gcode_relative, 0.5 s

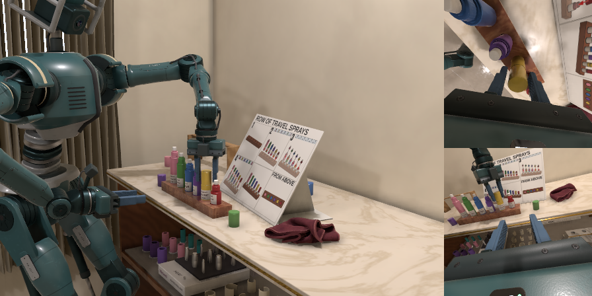R 372 -185 110, 64 77 -8, 77 -64 1, 45. L 474 92 100, 0 -2 -100, 100 6 0, 42. Base. Camera 956 -1338 497, -28 94 -20, 96 29 0

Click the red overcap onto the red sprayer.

T2 G91 G1 X0.0 Y10.3 Z50.2 A0.7 B-0.8 C6.2 S52.0
